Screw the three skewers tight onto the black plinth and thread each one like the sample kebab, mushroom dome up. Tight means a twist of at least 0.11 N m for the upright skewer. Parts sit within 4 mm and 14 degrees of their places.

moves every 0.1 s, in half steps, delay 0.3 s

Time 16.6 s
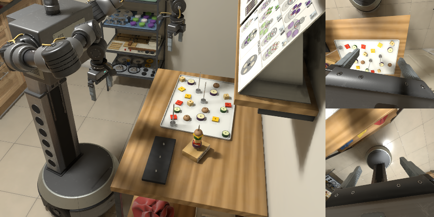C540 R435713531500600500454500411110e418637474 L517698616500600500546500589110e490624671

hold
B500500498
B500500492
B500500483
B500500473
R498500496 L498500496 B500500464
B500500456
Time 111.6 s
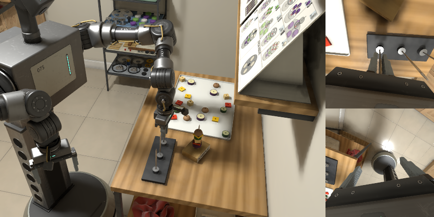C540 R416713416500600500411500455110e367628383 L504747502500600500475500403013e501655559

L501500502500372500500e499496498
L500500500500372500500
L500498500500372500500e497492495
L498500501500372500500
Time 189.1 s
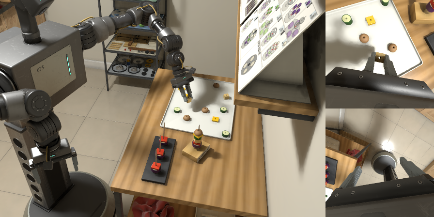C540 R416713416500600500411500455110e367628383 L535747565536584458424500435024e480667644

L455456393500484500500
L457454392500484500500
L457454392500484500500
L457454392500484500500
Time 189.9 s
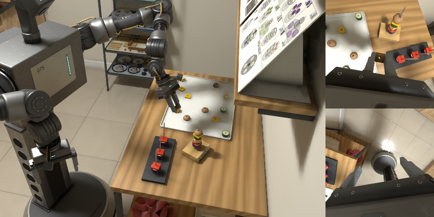C540 R416713416500600500411500455110e367628383 L517730524544584467439500420024e500649602

L452488388500482500500e468470341
L451494386500484500500e451462342
L452498388499484498500e438468348
L453498389499484498500
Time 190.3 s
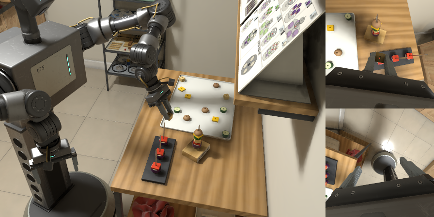C540 R416713416500600500411500455110e367628383 L509723503547584473449500414024e498638571

L455500398500484500500e435496380
L461500412498486501500e433490399
L472498431498490501500e443490425
L480498452498492501500
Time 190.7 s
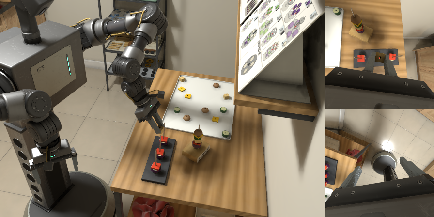C540 R416713416500600500411500455110e367628383 L499723480550584478459501409024e487632541

L488500475500496500500
L496504491
hold
L503504501
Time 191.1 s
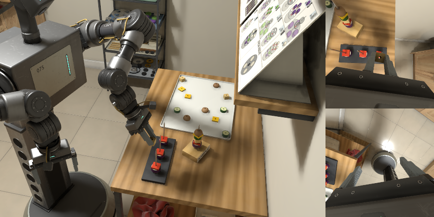C540 R416713415500600500411500455110e367628383 L493723466551584482467500406024e476631525

L501504502
hold
hold
hold
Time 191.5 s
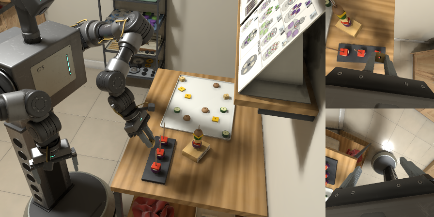C540 R416713416500600500411500455110e367628383 L492723464552584482467500406024e476632523

L508500498
L515502495
L519502493
L519504493
L517504494
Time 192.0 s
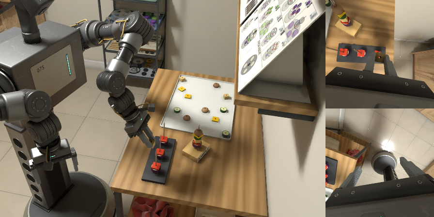C540 R416713416500600500411500455110e367628383 L493724464552584482467500406024e476633523

L512504497
L508506498
L504508498
L500512500
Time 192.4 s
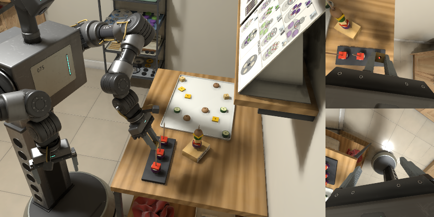C540 R416713416500600500411500455110e367628383 L496725463551584483467500406024e477634524

L498518501
L498530501
L500544500
L500562500
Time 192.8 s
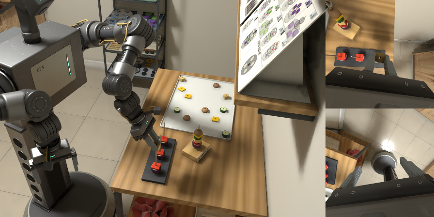C540 R416713416500600500411500455110e367628383 L498726463552584482467500406024e477635523

L501576502
L501580502
L500574500
L500554500e508550494
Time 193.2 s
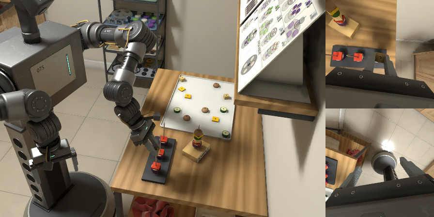C540 R416713416500600500411500455110e367628383 L497734463552584482467500406024e478641521

L498536501e512544501
L500516500
hold
hold
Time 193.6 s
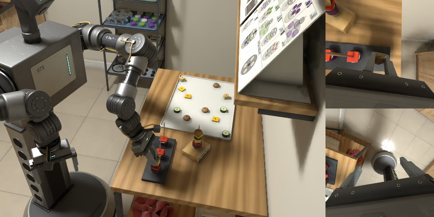C540 R416713416500600500411500455110e367628383 L498749463552584483467500405024e480653519

L498500501
hold
L498500501500500500514
L500500500500500500513
hold
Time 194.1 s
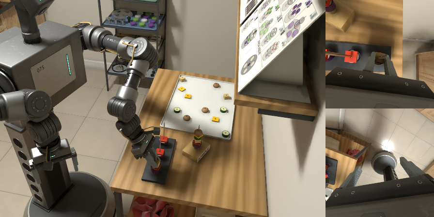C540 R416713416500600500411500455110e367628383 L497751463552584482467500406024e481656519

hold
L491490504
L477470508
L456452520
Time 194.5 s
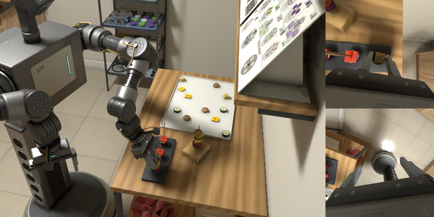C540 R416713416500600500411500455110e367628383 L497751463552584482467500406037e481656519

L435444537500498500500e485444500
L441454563500496500500e483430506
L471472590500494500500e498440523
L506490612500492500500e525462548
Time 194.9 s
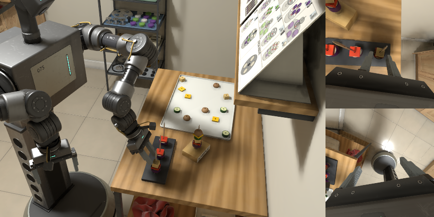C540 R416713416500600500411500455110e367628383 L492745465552584482467500406037e480652520

L528504622501490502500e541484565
L536508625501488502500
L536508625503490501500
L534506621502490499500
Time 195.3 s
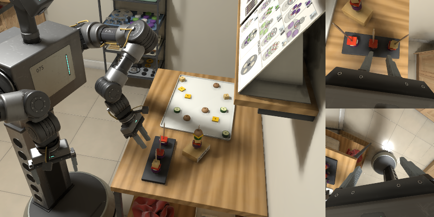C540 R416713415500600500411500455110e367628383 L487739483553583484471500404037e480641524

L536508620502490499500
L547508615500490500500e541502598
L560508611501490502500
L575508600500488500500
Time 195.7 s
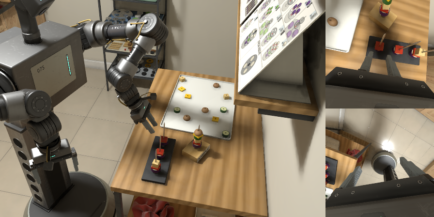C540 R416713416500600500411500455110e367628383 L494741507553584488478500403037e490640539

L586508590500488500500
L596508583500488500500e525534649
L597506581500490500500e514544650
L597506581500490500500e504552646
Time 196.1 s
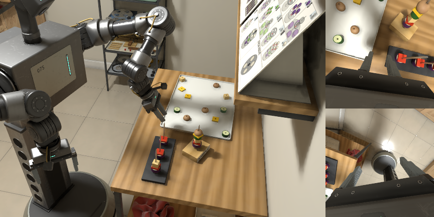C540 R416713416500600500411500455110e367628383 L507743527554584492485500401037e498641561

L597508581500490500500e494552633
L597506581500490500500e487546614
L597506581499490498500e483548601
L595506577499490498500
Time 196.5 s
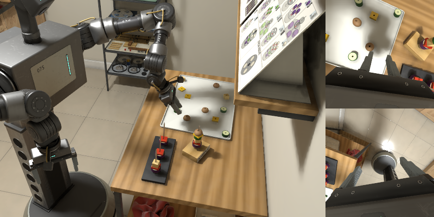C540 R416713416500600500411500455110e367628383 L526744543554584496492500400037e502649591

L596508579499490498500
L596506579500490500500
L596504579500490500500
L597506576499490498500
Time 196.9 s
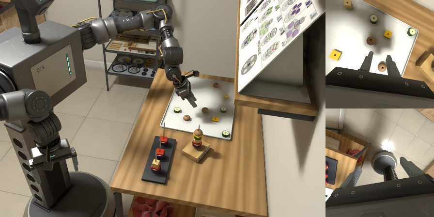C540 R416713416500600500411500455110e367628383 L545746559554584500499500400037e499658611

L597506576499490498500e500510504
L597506576499490498500
L596504574499490498500
L594508575501490497500
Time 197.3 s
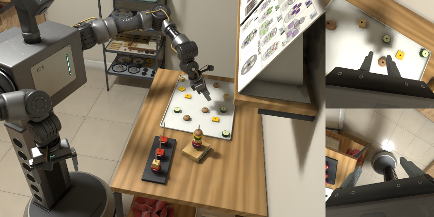C540 R416713416500600500411500455110e367628383 L564747575554584503506500400037e496662619

L589514569502490499500
L571522553500492500500
L545532530
L520530510
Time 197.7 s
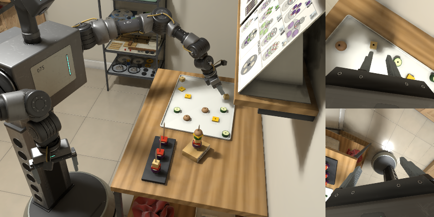C540 R416713416500600500411500455110e367628383 L583749591554584507513500401037e497665616

L506516499501500497500
hold
L498500496
hold
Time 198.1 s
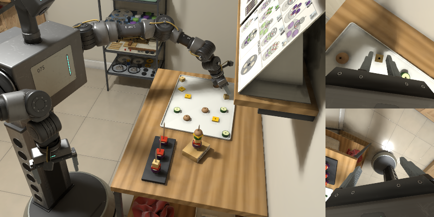C540 R416713416500600500411500455110e367628383 L591755597553584509516500401037e500671609

hold
hold
L499520498500498500500
L497538497
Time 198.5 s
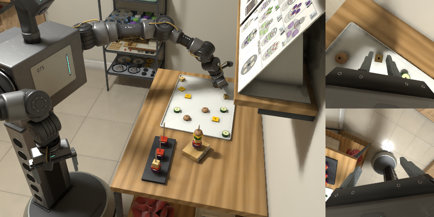C540 R416713416500600500411500455110e367628383 L591755597554584509516500401037e500671609

L497544497
L500532500
L500518500
hold
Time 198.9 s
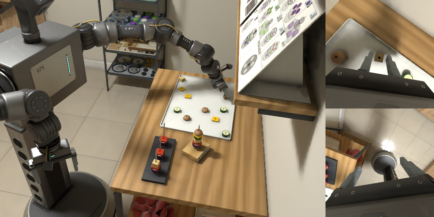C540 R416713416500600500411500455110e367628383 L591759596554584510517500401037e500674608

hold
L500500500500500500463
L500500500
hold
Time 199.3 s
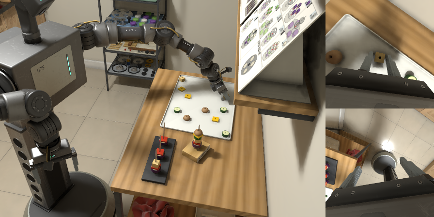C540 R416713416500600500411500455110e367628383 L591763596554584510517500401037e501677607

hold
L500496500
L497476499
L492452493
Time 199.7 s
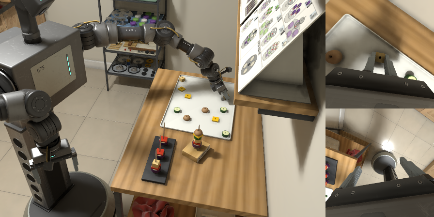C540 R416713416500600500411500455110e367628383 L591763596554584510517500401024e501677607

L476440472500502500500
L455442446500504500500
L439452425500506500500
L429462414498508501500
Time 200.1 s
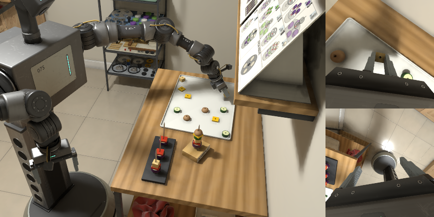C540 R416713416500600500411500455110e367628383 L590757595554584509517500401024e500674609

L426472411499510503500
L424472407501510502500
L424472407501508502500
L424472407500508500500
